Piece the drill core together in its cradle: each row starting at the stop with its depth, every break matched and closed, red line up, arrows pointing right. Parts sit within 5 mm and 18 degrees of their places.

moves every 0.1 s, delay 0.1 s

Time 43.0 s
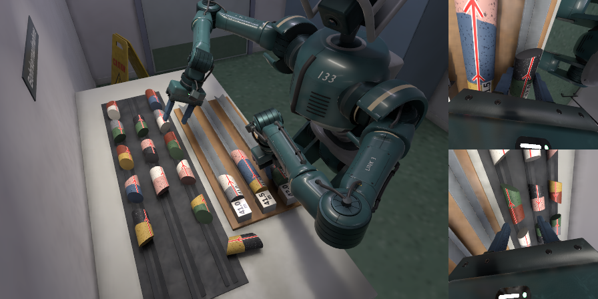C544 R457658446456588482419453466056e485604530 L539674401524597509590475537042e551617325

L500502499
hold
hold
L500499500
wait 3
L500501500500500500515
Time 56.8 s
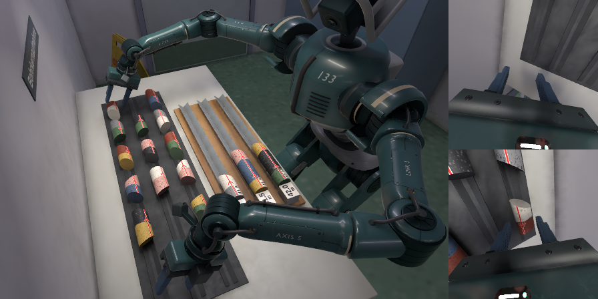C544 R394673490456588482418452468051e485615531 L473658312456588482581548534057e572610314

R492515497
R495510498
R497507498
R498504499
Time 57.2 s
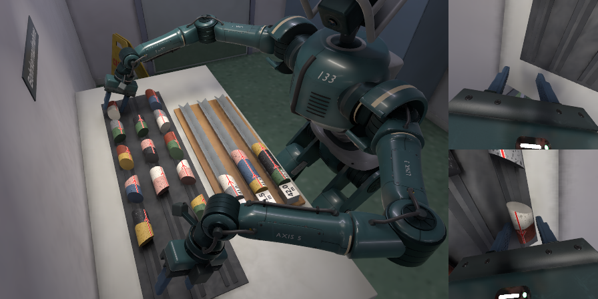C544 R392678488456588482418452468051e483617528 L473658312456588482581548534057e572610314

hold
hold
hold
R500500500500500500460
R500500500500500500460
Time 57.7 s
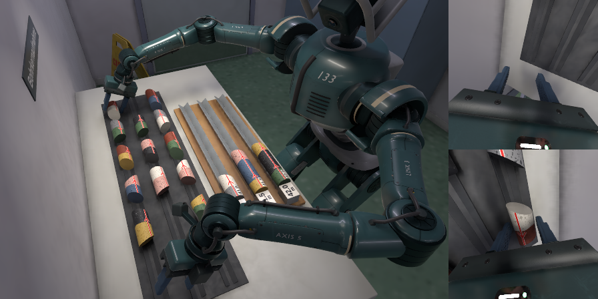C544 R391678488456588482418452468050e483617528 L473658312456588482581548534057e572610314

R500500500500500500460
R501501500500500500490
R501494500500500500490
R501482500500500500490
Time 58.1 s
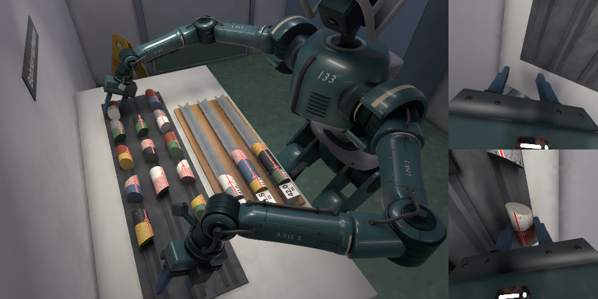C544 R391678488456588482418452468041e483617528 L473658312456588482581548534057e572610314

R503466497
R510456491500500499500
R521460482501500497500e503478505
R533473473502500495500
